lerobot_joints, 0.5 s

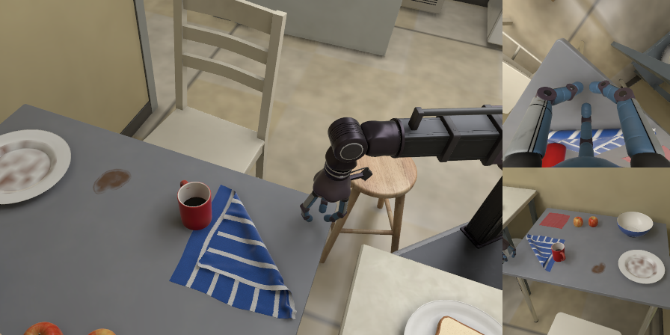R joints 19 79 79 1 -88 -76, 627 -190 39, 4 0 -100, 54 84 3, 26, tips 0 -14 146, 12 7 147, -30 18 147. Torso joints 535. Camera 1090 312 897, -31 -60 -73, -91 41 5
{"j1.pos": 18.6, "j2.pos": 78.7, "j3.pos": 78.7, "j4.pos": 0.9, "j5.pos": -87.7, "j6.pos": -75.7, "grip.pos": 18, "thumb_x.pos": 0.0, "thumb_y.pos": -13.7, "thumb_z.pos": 146.4, "index_x.pos": 12.0, "index_y.pos": 7.2, "index_z.pos": 147.1, "middle_x.pos": -30.4, "middle_y.pos": 17.7, "middle_z.pos": 147.0, "t1.pos": 534.7}

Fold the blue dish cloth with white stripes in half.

{"j1.pos": 20.8, "j2.pos": 49.7, "j3.pos": 49.7, "j4.pos": 11.5, "j5.pos": -61.9, "j6.pos": -80.9, "grip.pos": 23, "thumb_x.pos": 0.0, "thumb_y.pos": -13.6, "thumb_z.pos": 146.3, "index_x.pos": 12.0, "index_y.pos": 7.0, "index_z.pos": 147.1, "middle_x.pos": -39.3, "middle_y.pos": 22.3, "middle_z.pos": 146.9, "t1.pos": 534.7}
